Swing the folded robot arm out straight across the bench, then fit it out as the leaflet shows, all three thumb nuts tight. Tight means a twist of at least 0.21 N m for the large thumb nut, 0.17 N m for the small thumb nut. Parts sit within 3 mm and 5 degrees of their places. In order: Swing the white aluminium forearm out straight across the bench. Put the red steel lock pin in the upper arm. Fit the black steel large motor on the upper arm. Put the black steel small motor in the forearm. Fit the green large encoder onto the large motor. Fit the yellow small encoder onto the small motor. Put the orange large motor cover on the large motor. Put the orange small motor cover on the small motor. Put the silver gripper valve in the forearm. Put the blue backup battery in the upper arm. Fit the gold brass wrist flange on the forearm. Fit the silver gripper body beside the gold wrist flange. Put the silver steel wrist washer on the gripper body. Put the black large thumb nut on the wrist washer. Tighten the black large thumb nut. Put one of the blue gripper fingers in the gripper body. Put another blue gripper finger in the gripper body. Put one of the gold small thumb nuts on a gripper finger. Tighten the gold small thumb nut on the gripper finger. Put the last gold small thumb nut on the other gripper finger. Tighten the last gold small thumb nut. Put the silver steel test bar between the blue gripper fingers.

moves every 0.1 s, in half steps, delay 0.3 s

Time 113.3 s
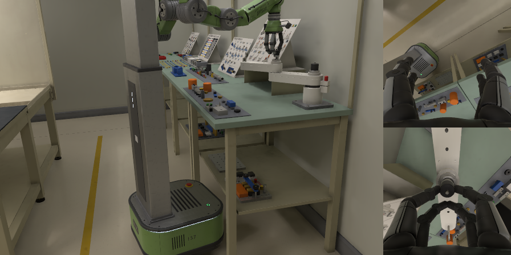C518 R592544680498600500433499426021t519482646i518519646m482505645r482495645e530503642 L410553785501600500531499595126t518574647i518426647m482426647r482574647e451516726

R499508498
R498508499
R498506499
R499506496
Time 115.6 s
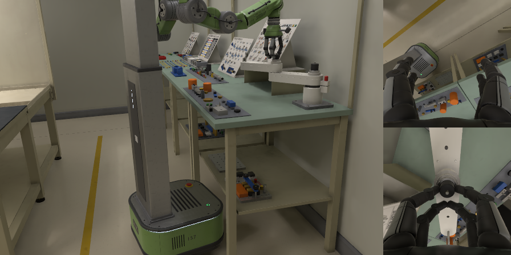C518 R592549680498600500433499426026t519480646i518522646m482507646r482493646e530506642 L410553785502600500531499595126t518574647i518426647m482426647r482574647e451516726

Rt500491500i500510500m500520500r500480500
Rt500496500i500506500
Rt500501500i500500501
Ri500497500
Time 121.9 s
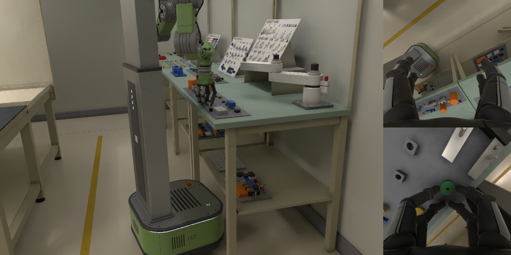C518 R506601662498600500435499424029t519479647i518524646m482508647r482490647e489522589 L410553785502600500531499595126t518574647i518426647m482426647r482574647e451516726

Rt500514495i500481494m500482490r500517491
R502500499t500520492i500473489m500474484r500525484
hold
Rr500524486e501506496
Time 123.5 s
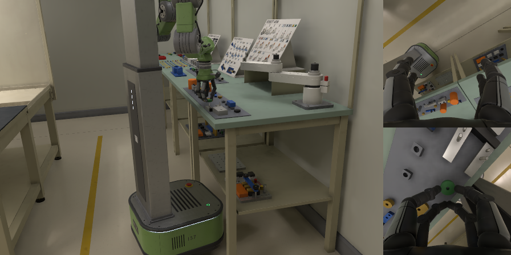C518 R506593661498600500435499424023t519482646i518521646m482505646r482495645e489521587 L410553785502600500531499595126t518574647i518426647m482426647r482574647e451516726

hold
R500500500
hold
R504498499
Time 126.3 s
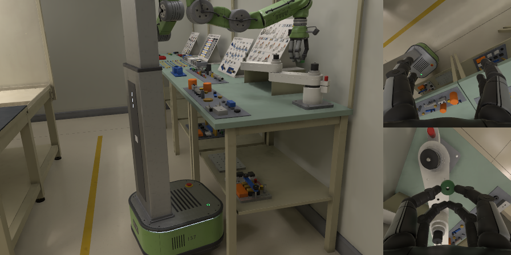C518 R619550647496600500432498426023t519482646i518521646m482505646r482495645e548503633 L410553785502600500531499595126t518574647i518426647m482426647r482574647e451516726

R518496497
hold
R498500501
Rt500509496i500485494m500474485r500525486
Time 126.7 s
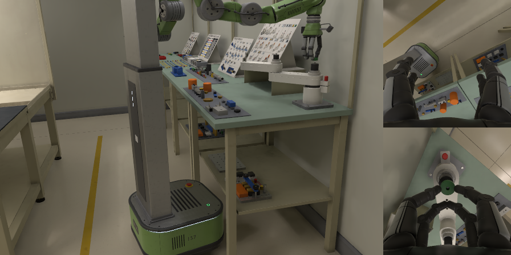C518 R629548645497600500432498426023t519482646i518521646m482505646r482495645e556498633 L410553785502600500531499595126t518574647i518426647m482426647r482574647e451516726

Rt500506498r500526486
Rt500495505i500508507m500499501r500501501
Ri500506506m500500501r500502501
Rt500497504i500505505
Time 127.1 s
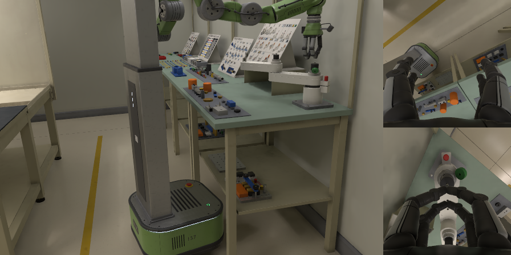C518 R629548646498600500432499426000t519494642i518505640m482504646r482494646e556498633 L410553785502600500531499595126t518574647i518426647m482426647r482574647e451516726

Rt500502501i500499501
Rt500504500i500496500r500503499
Rt500505500i500495500
Rt500504500
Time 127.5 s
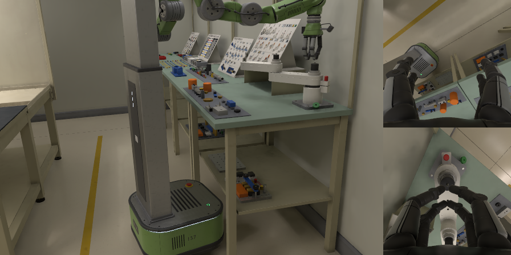C518 R629548646498600500432499426005t519490647i518511646m482507648r482493648e556499633 L410553785501600500531499595126t518574647i518426647m482426647r482574647e451516726

Rt500501500m500496498r500504498
Rt500507497i500489495m500486494r500514494
Rt500514493i500479489m500477488r500523488
Rt500518490i500474485m500472483r500528483
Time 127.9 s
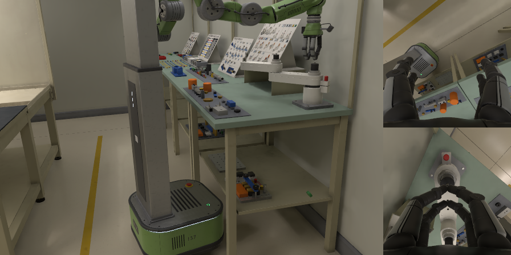C518 R629548646498600500432499426000t519494647i518508647m482507648r482493648e556499633 L410553785501600500531499595126t518574647i518426647m482426647r482574647e451516726

hold
Ri500476486
hold
hold
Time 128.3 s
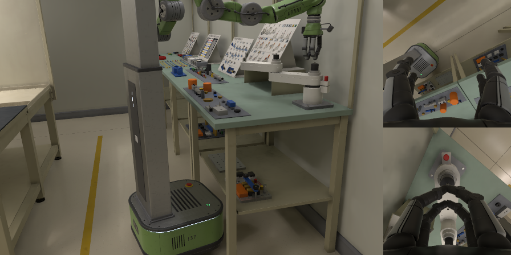C518 R629548646498600500432499426000t519496646i518506646m482505647r482495647e556499633 L410553785501600500531499595126t518574647i518426647m482426647r482574647e451516726

hold
R497482497t500516491m500474484r500526484
R496466493500502500500t500502498i500491495m500489494r500511494
R485462475502514499500t500471504i500525504m500525503r500475503
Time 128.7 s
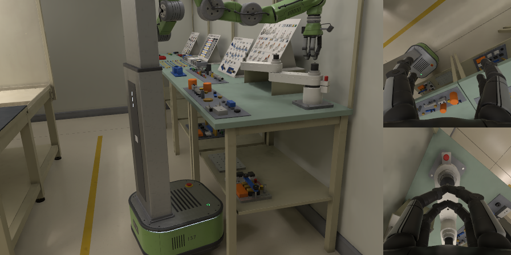C518 R629548646498600500432499426000t519496646i518506646m482505647r482495647e556499633 L410553785501600500531499595126t518574647i518426647m482426647r482574647e451516726

R471472450500528500500t500448502i500553502m500551502r500449502
R457486423500552500500i500556501
R446500405500572500500t500465497m500541497r500459497
R442510400501582502500m500520496
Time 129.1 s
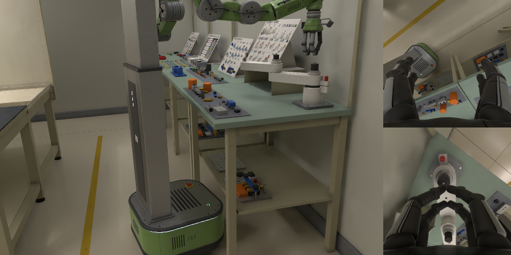C518 R626542641498600501425499433036t519472650i518523650m482522650r482478650e553497631 L410553785501600500531499595126t518574647i518426647m482426647r482574647e451516726

R444514399501586502500e454520463
R447518403499588502500
R446518405499588502500
R447520407499586502500
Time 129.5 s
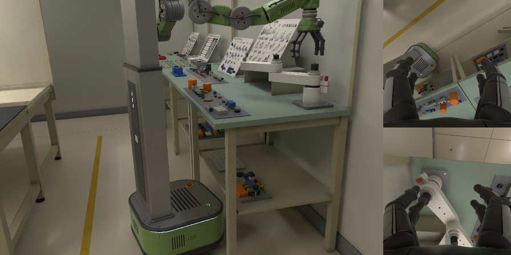C518 R615543622500600502401500484108t519437647i518562647m482561647r482438647e542503622 L410553785502600500531499595126t518574647i518426647m482426647r482574647e451516726

R447522409499586502500
R447524409501586502500
R449524408500582500500
R451524416498570501500
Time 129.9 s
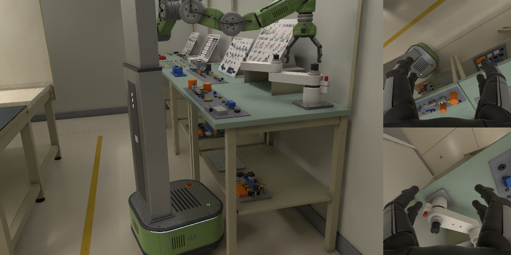C518 R605547603500600502411499546110t519437647i518562647m482563647r482437647e534509616 L410553785501600500531499595126t518574647i518426647m482426647r482574647e451516726

R456524427499554502500
R468520445499532502500
R479514462498514501500
R490506480
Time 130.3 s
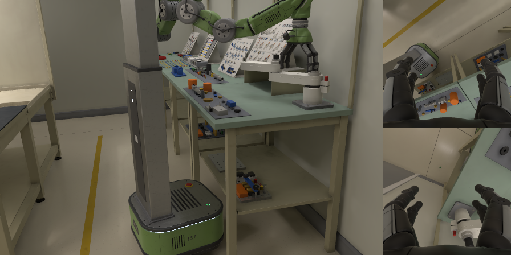C518 R596552585501600502446499584110t519437647i518562647m482563647r482437647e528514611 L410553785502600500531499595126t518574647i518426647m482426647r482574647e451516726

hold
hold
hold
hold
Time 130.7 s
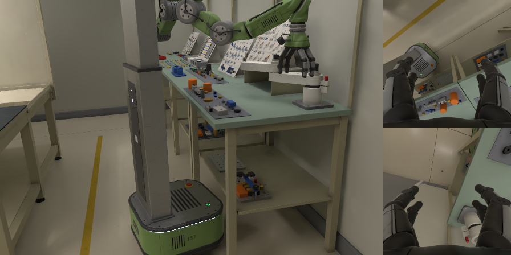C518 R594554580501600502451499587110t519437647i518562647m482563647r482437647e527516610 L410553785502600500531499595126t518574647i518426647m482426647r482574647e451516726

hold
R496498501
hold
R498500501
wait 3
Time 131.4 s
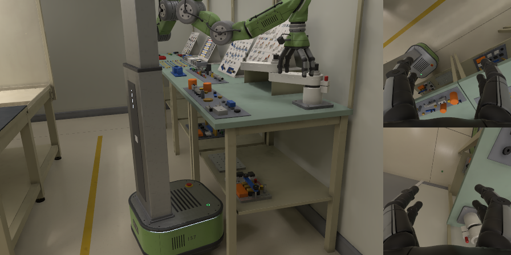C518 R593554580501600501451499587110t519437647i518562647m482563647r482437647e527516610 L410553785502600500531499595126t518574647i518426647m482426647r482574647e451516726

B495496500
B486490501
B476482502
R493500490502500499500 B467475502
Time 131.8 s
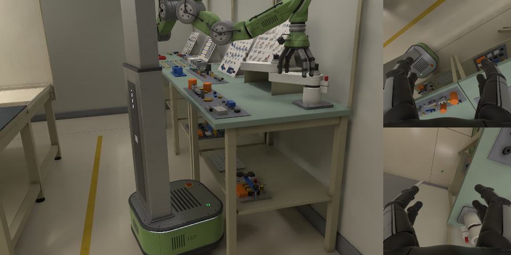C518 R593554580501600501451499587110t519437647i518562647m482563647r482437647e526516610 L410553785501600500531499595126t518574647i518426647m482426647r482574647e450516725

R492500488 B459468502
B454464502
B450461502
B448460503
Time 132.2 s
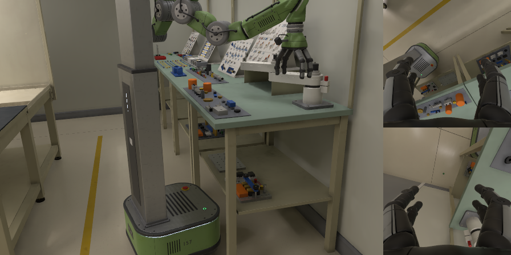C518 R585554566501600501450499587110t519437647i518562647m482563647r482437647e519516596 L401553770501600500531500595126t518574647i518426647m482426647r482574647e442516711

B447460503
B450462503
B454465502
B459469502
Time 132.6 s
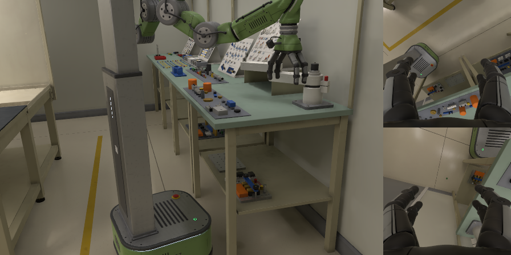C518 R573554543501600502450499586110t519437647i518562647m482563647r482437647e506516572 L387553745501600500530499595126t518574647i518426647m482426647r482574647e429516687

B466474502
B476481501
B486489501
B495495501
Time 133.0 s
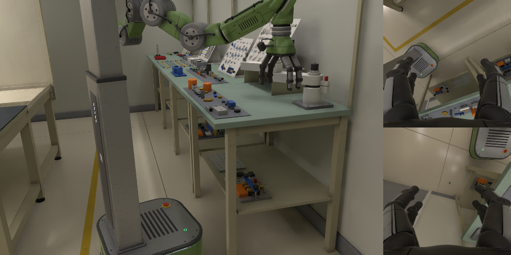C518 R562554523501600502449499586110t519437647i518562647m482563647r482437647e496516553 L376552724502600501529499596126t518574647i518426647m482426647r482574647e418516667

B500495503
B501490505
B501481509
B502473513
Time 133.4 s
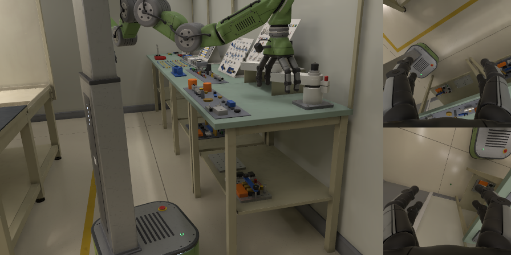C518 R561554520501600502449499586110t519437647i518562647m482563647r482437647e495516548 L374553720502600500529499596126t518574647i518426647m482426647r482574647e416516662

B502466517
B503460520
B503454523
B504450525
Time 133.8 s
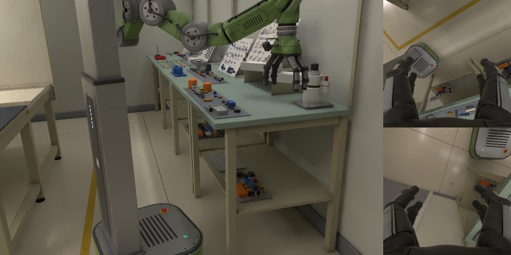C518 R569554516501600501446499584110t519437647i518562647m482563647r482437647e502516541 L374553709502600500525499597126t518574647i518426647m482426647r482574647e419516652

B505446528
B506442530
B505438531
B505436532
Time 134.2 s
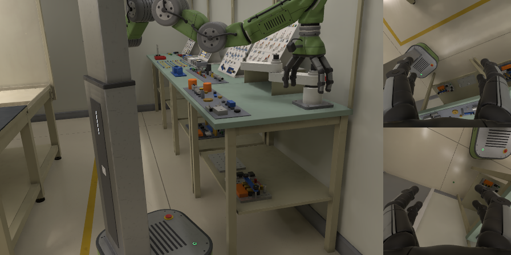C518 R586554508501600502440499580110t519437647i518562647m482563647r482437647e516516529 L377553687502600500518499598126t518574647i518426647m482426647r482574647e425516634

B505434533
B506434533
B506435532
B506437532
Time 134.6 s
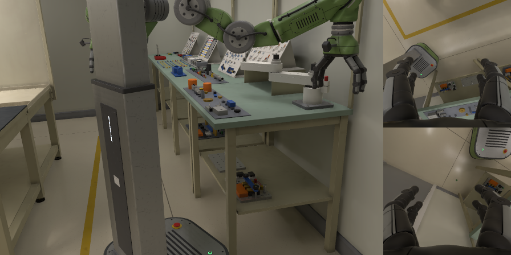C518 R607554500501600502432499574110t519437647i518562647m482563647r482437647e536516515 L383553658501600501509499600126t518574647i518426647m482426647r482574647e436516610

B505439531
B504441529
B504446527
B504451525
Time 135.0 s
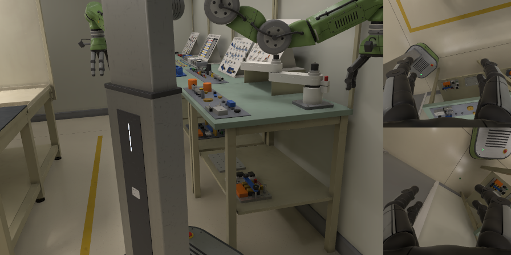C518 R630554495500600502426499567110t519437647i518562647m482563647r482437647e558516502 L392553631501600501499499600126t518574647i518426647m482426647r482574647e449516588

B504456523
B503461519
B502467516
B502475513
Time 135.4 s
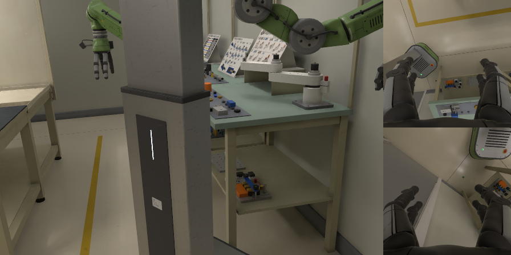C518 R649554491500600502421499561110t519437647i518562647m482563647r482437647e575516494 L400552609501600501492499600126t518574647i518426647m482426647r482574647e460516571

B501482509
B501489505
hold
hold
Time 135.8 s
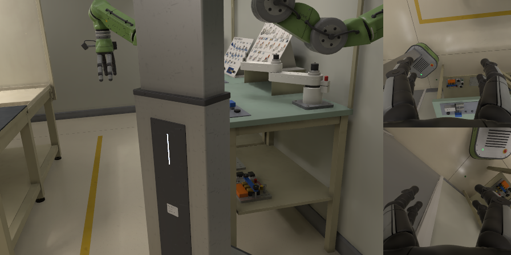C518 R658555490500600502419499558110t519437647i518562647m482563647r482437647e585516490 L406552598501600501488499599126t518574647i518426647m482426647r482574647e467516562

hold
hold
hold
hold
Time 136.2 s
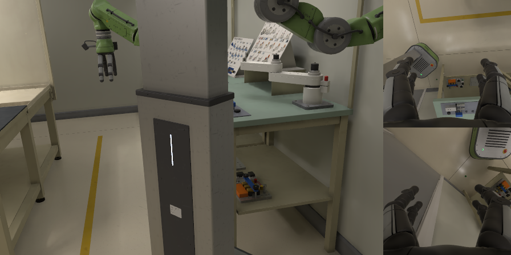C518 R659554491500600502418499558110t519437647i518562647m482563647r482437647e586516489 L406553598501600501488499599126t518574647i518426647m482426647r482574647e468516562

R496506516t500505500i500497500m500497500r500503500
R488514539t500510500i500491500m500491500r500509500e486506510
R479524566t500512500i500489500m500489500r500511500e476512517
R470530585t500509500i500489500m500489500r500511500
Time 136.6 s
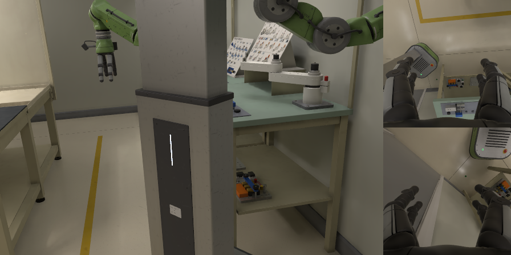C518 R659555492500600502418499558108t519437647i518562647m482562647r482437647e586516490 L406553597501600501488499599126t518574647i518426647m482426647r482574647e468516562

R465538597t500505500i500489500m500489500r500511500
R464544600502500499500t500504500i500488500m500489500r500512500
R462548600t500504500i500488500m500489500r500512500
R458550601t500506500i500488500m500488500r500512500
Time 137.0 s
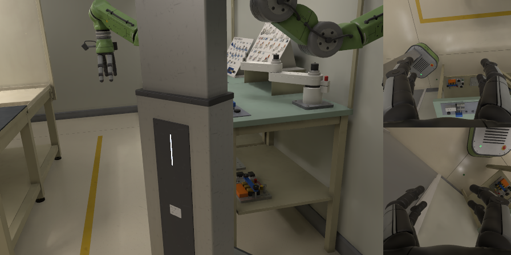C518 R653561509500600501418499558084t519450647i518549647m482550647r482450647e581520494 L406553598501600501488499599126t518574647i518426647m482426647r482574647e468516562

R456552600t500508500i500488500m500488500r500512500
R455552598t500509500i500495500m500494500r500505500
R455552596t500509500i500495500m500495500r500505500
R452554595t500511500i500497500m500496500r500503500
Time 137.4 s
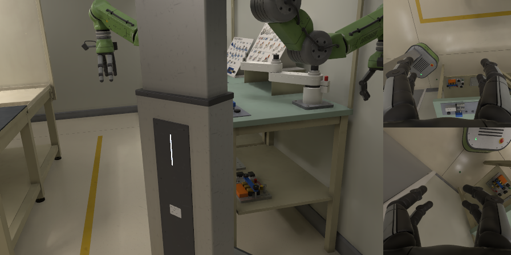C518 R645572530500600501418500558063t519456647i518535647m482536647r482464647e576525499 L406553598501600501488499599126t518574647i518426647m482426647r482574647e468516562

R452556593t500503500i500492499m500492499r500508499
R455556590t500501500i500498500m500498500r500502500
R458550579t500502500i500498500m500498500r500502500
R462542565t500504499i500502500m500502500r500498500
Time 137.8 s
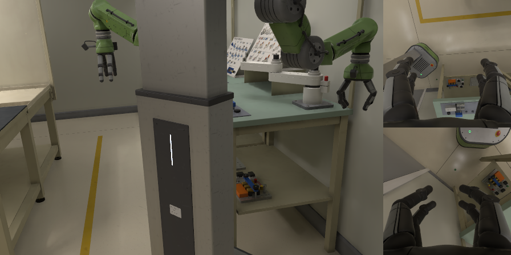C518 R635584551500600501418500558047t519467647i518530647m482530647r482469647e574528504 L406553598501600501488499599126t518574647i518426647m482426647r482574647e468516562

R470530548t500504500r500499500
R480520531
R489510513
hold
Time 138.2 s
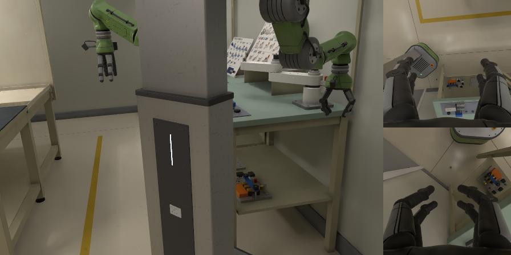C518 R627593566500600501418500558044t519469646i518529647m482529647r482470647e573529509 L406553598501600501488499599126t518574647i518426647m482426647r482574647e468516562

hold
hold
hold
hold
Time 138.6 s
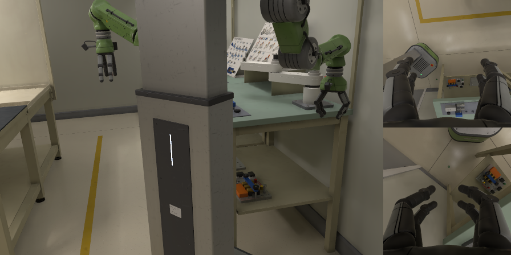C518 R626595568500600502418499558043t519470647i518530646m482530646r482470647e573529510 L406553598501600501488499599126t518574647i518426647m482426647r482574647e468516562

R501498498
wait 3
R499500498 L499500498
R499506498 L499504498
R499512498e500516500 L499512498e500514500
R501518498e500526500 L499520498e500522500
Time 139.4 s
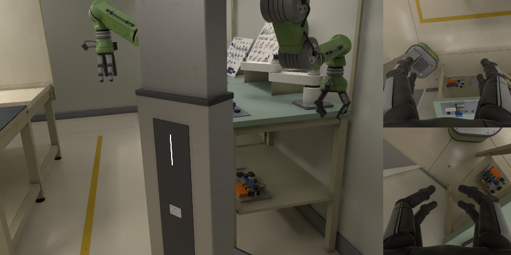C518 R626595568500600502418499558043t519470647i518530646m482530646r482470647e573529510 L406553598501600501488499599126t518574647i518426647m482426647r482574647e468516562

R499524498e499530498 L501526498e500528500
R499530498e500532500 L499530498e500530500
R499538498e500538500 L499536498e500538500
R499544498e500542500 L499542496e500544500
